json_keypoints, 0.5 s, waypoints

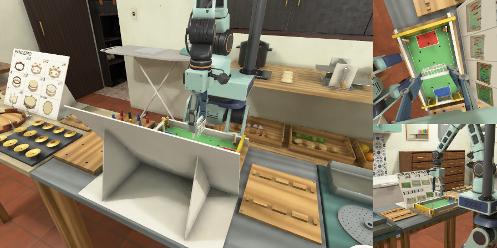R 390 59 953, 0 0 -100, 100 -1 0, 76. Base. Camera 960 274 1296, -79 -36 -50, -42 91 1
{"arm": {"points": [390.1, 59.2, 1072.6, 342.6, 59.6, 952.5, 438.2, 58.4, 952.7]}, "base": [0.0, 0.0, 0.000]}

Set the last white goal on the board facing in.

{"arm": {"points": [388.5, 170.8, 1057.6, 345.6, 171.8, 937.5, 432.0, 170.9, 937.7]}, "base": [-0.1, 0.2, 0.000]}
